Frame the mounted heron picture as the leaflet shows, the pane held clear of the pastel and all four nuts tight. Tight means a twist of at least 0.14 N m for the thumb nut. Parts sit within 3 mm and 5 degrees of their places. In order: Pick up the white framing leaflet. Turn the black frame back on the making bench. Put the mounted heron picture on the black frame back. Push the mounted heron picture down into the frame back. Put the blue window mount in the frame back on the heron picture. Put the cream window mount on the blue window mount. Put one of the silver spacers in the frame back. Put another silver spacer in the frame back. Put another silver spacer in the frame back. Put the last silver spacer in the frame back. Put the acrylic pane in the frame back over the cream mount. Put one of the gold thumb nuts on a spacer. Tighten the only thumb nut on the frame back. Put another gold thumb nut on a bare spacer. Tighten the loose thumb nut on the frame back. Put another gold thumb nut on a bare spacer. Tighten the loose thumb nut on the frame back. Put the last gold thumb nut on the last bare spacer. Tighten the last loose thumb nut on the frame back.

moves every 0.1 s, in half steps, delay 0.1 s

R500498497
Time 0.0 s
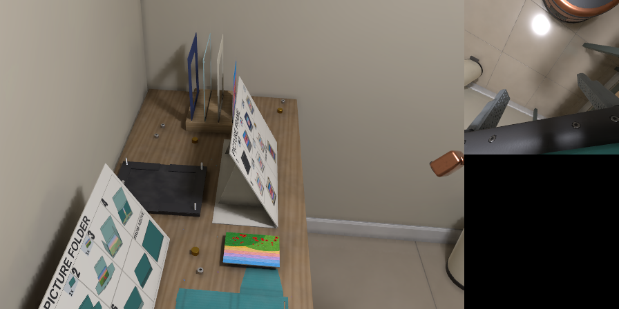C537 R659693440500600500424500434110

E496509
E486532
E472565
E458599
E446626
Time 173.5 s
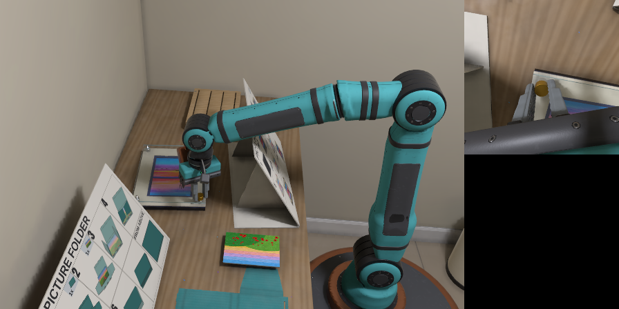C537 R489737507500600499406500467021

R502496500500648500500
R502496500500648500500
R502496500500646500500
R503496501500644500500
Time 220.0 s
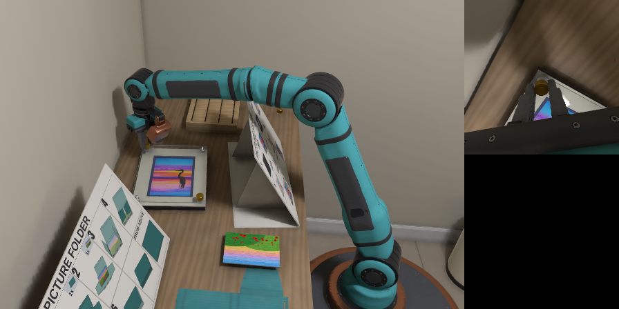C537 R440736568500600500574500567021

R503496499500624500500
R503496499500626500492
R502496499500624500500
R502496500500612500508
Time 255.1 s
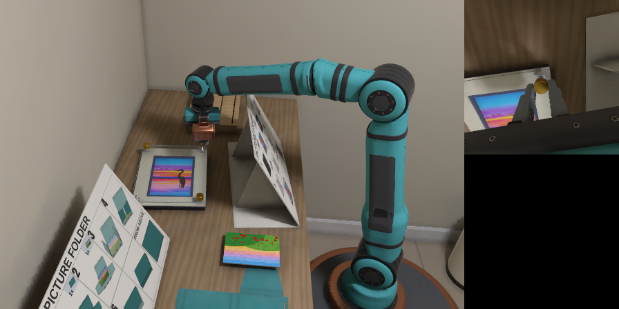C537 R487733568500600500599500510021

R502510500
R502508500
R504506500
R504504500
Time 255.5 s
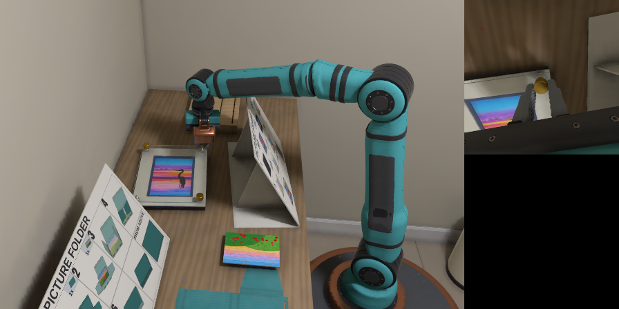C537 R487735568500600500599500510021

hold
hold
R502498500500544500500
R502498500500588500500
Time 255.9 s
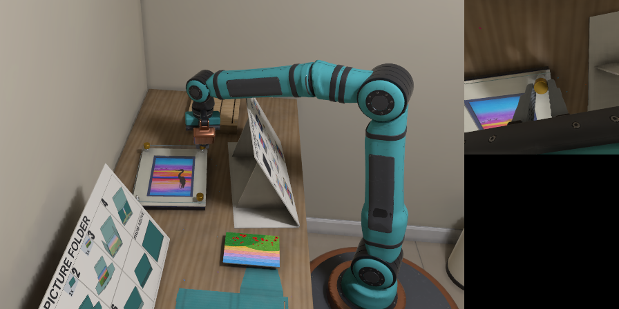C537 R487736568500600500599500510021

R502498500500626500500
R502498502500640500500
R502500501500646500500
R501500502500648500500
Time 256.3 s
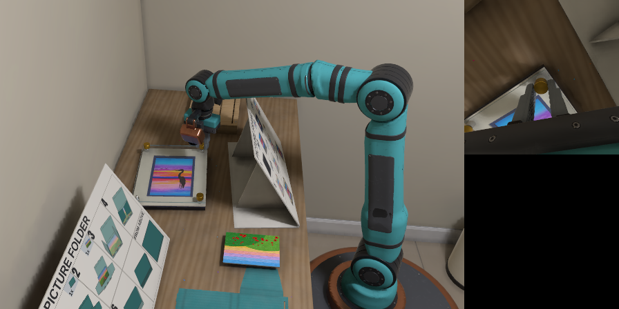C537 R487736568500600500589500455021

R504500502500650500500
R503498503500650500500
R505498503500650500500
R506498502500650500500
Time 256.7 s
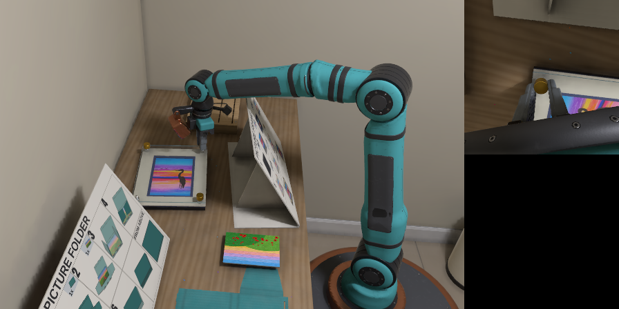C537 R487736569500600500527500404021

R508498500500650500500
R508498499500650500500
R508498499499650498500
R506498498499650498500
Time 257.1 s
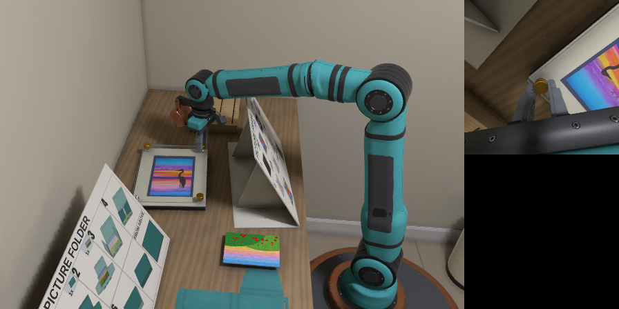C537 R487736569500600500446500416021

R506498497500650500500
R505498496500650500500
R505498498500650500500
R505498497498650500500
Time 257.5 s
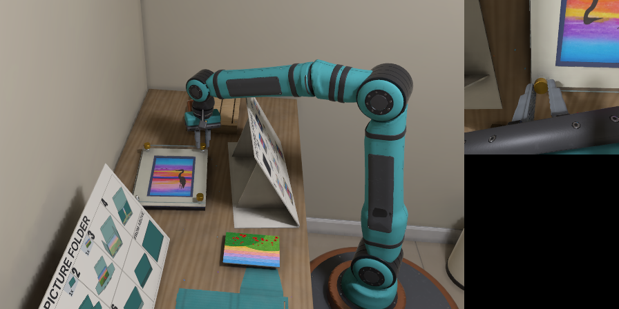C537 R488736570500600501401500484021

R504498496498650500500
R503498495500650500500
R500498496500650500500
R499498496500648500500
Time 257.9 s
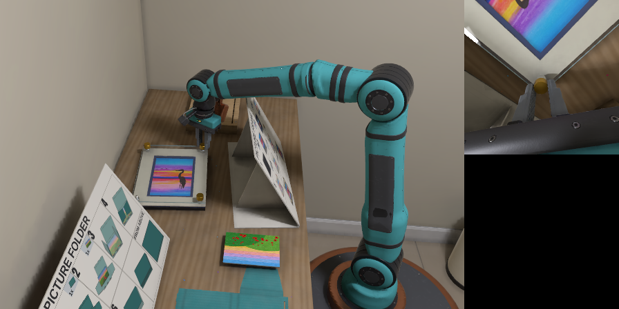C537 R488736570500600500422500563021

R498498496499648502500
R499498497499644502500
R499498498499608502500
R498498498500564502500
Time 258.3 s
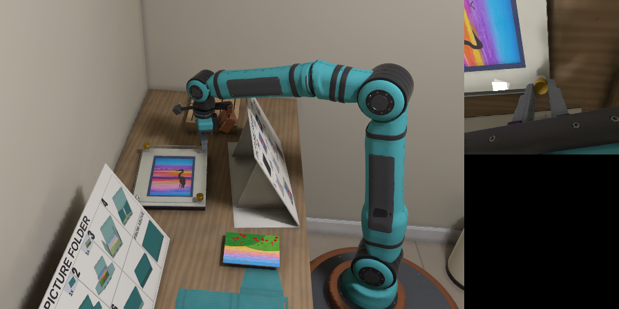C537 R488736569501600500493500600021

hold
hold
hold
hold
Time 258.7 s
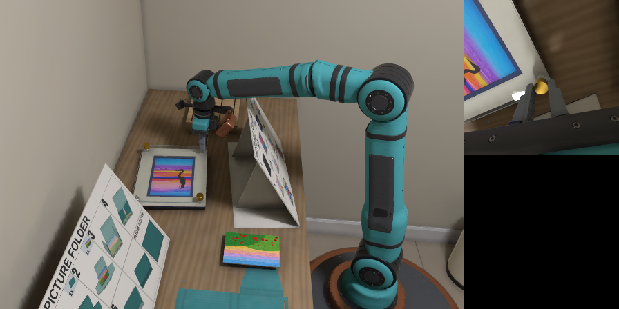C537 R488736569500600500521500598021

R502498500500500500500
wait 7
R500498500500458500514
R498498500500414500508
R498498500498378500500
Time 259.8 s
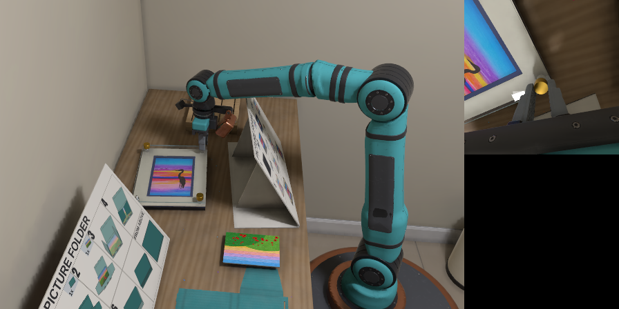C537 R488736569501600500517500599029

R500498500498362502500
R502496500500356502500
R502496501499352502500
R503496499502352501500
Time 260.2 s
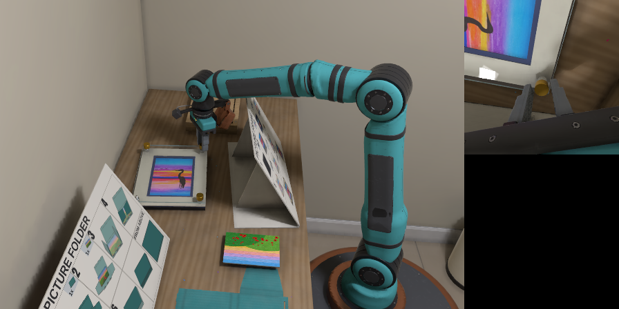C537 R488736569500600499447501585029

R503498500500352500500
R502498499500352500500
R502498499500352500500
R502498500500352502500
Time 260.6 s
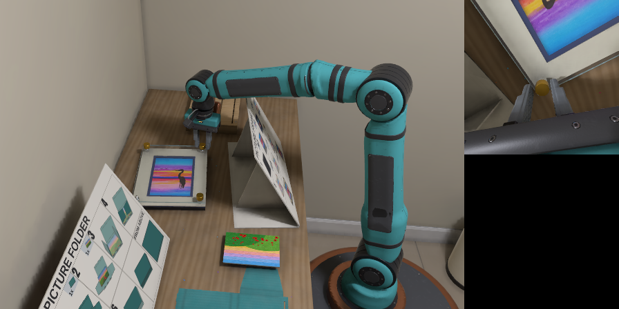C537 R488736569501600500402501518029

R502496500500352502500
R502496500500352502500
R503498499500352500500
R501498498500352500500
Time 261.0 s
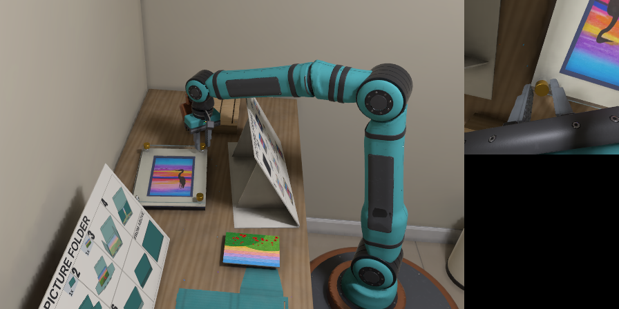C537 R488736569500600500421501439029

R502498499500352500500
R502496499500352500500
R504498499498352501500
R504498500498352500500
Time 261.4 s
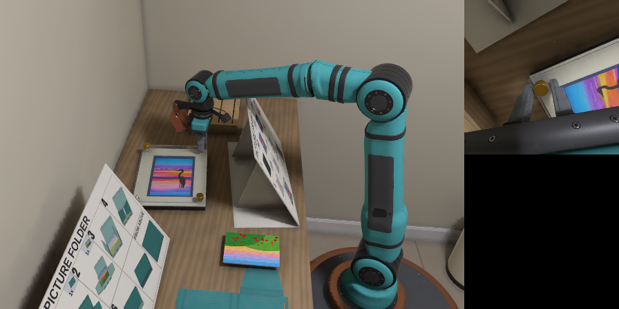C537 R487736569500600501492501400029

R504498501500352500500
R503498499499352502500
R503496499500350500500
R503496500500350500500
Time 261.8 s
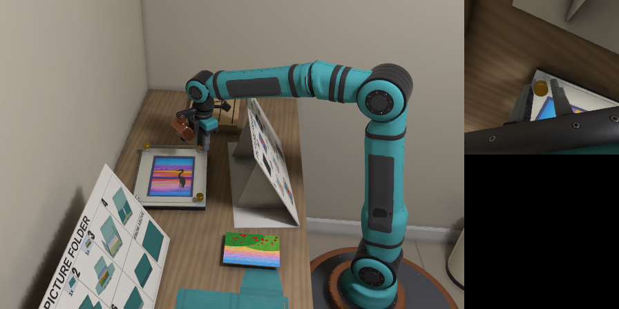C537 R487736569500600501569501428029

R503496501500358500495
R502498499500428500500
R502498500500518500489
R502498500500594500500
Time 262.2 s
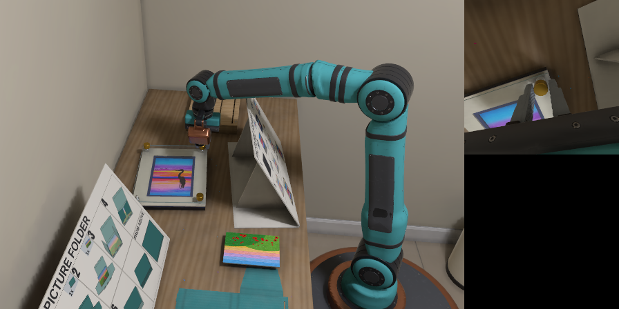C537 R488736569499600500600501494024

R502498500500632500500
R502498501500646500500
R503498501500648500500
R503498500500648500500
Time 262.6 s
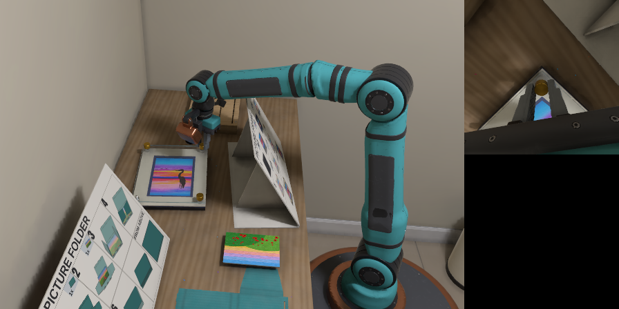C537 R487736569500600501579500439021

R503498500500648500500
R504498500500648500500
R504498499500648500500
R504498498500648500500
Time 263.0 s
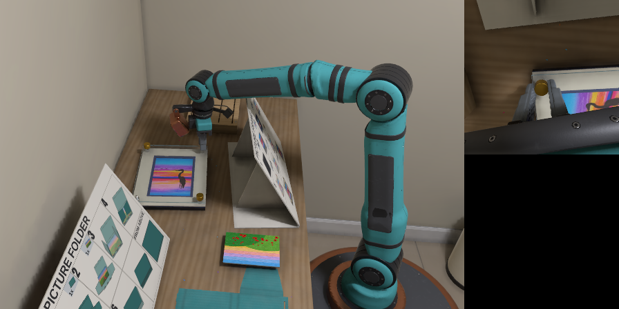C537 R487736569500600500508500400021

R504498499500648500500
R504498499500648500500
R503498498500648500500
R501498499500648500500
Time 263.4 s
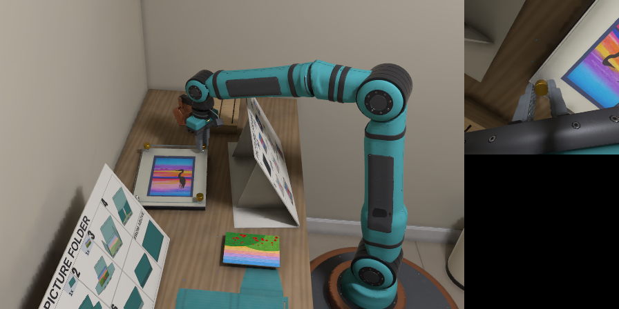C537 R488736569500600500431500428021

R503498499500650500500
R503498499500650500500
R502498498500648500500
R502498498500648500500
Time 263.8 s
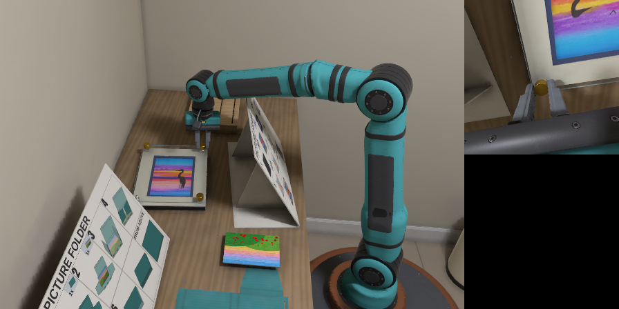C537 R488736569500600500400500503021

R501498498500648500500
R501498497500648500500
R502498499500648500500
R501498498500648500500
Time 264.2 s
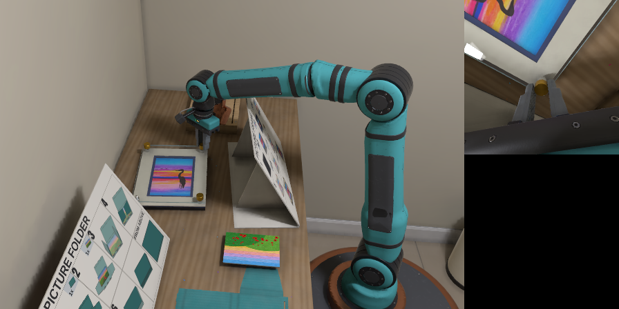C537 R488736569500600500435500576021

R501498498500646500500
R501498498500612500500
R500498500500566500500
hold
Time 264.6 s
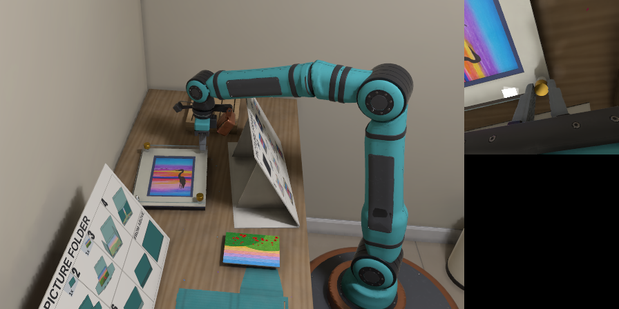C537 R488736569500600500509500600021

hold
hold
hold
R502498500500500500500
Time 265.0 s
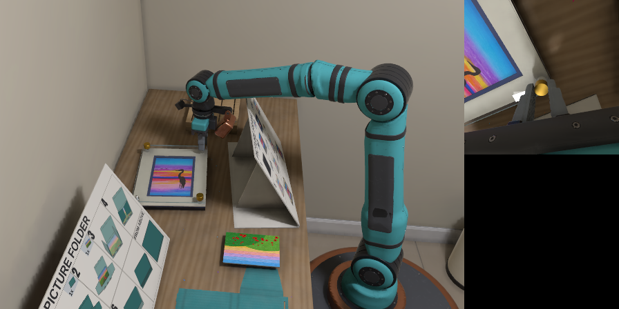C537 R488736569500600500521500598021

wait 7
R502498500500458500515
R502498500500418500508
R502498500500382500500
R502496500500364502500
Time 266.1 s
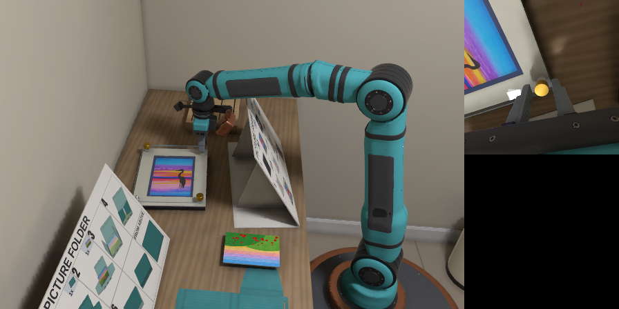C537 R488736569501600500504500600029

R502496500500356502500
R502496501500352500500
R503496499500352500500
R501496499500352500500
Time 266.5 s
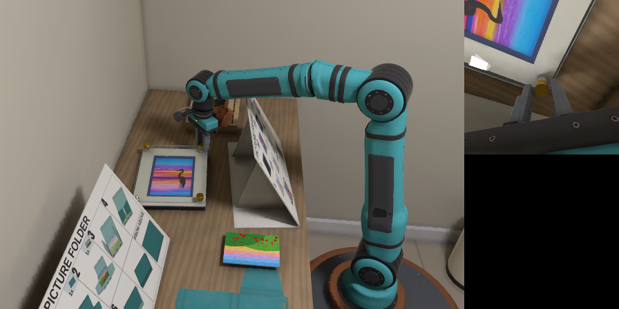C537 R488736569500600500432500574029

R502496499500352500500
R502498499500352500500
R502498500500352500500
R502498500500352500500
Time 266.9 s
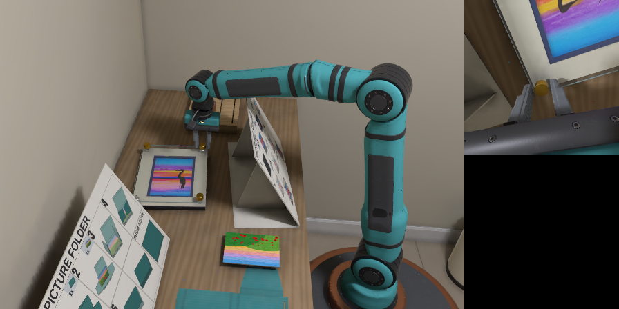C537 R488736569501600500400501499029

R504496501500352502500
R504498500499352502500
R504498501499352502500
R503498500500352500500
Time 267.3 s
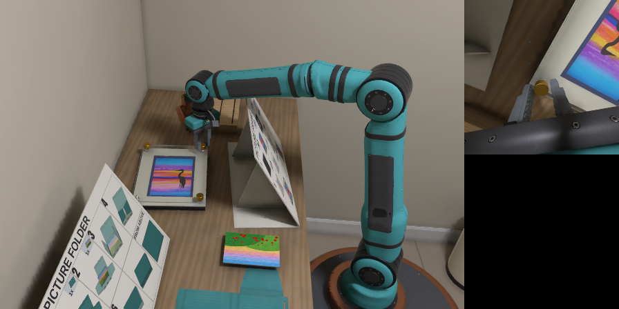C537 R488736569500600500434501425029

R502498499500352500500
R502498499500352500500
R502496500500352500500
R502496500500352500500
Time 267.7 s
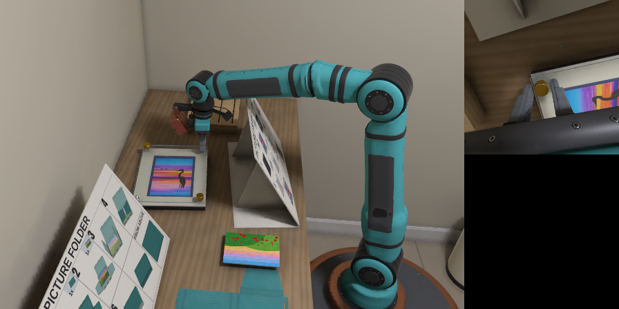C537 R488736569500600501511501401029

R502496501500352500500
R503498499498352499500
R503498500499352499500
R503498500500354500495
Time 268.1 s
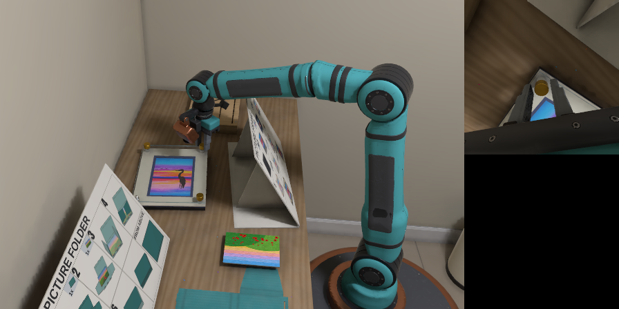C537 R488736569500600501581501442029

R503498501500418500500
R502498500500508500489
R502498500500588500500
R502498500500630500500
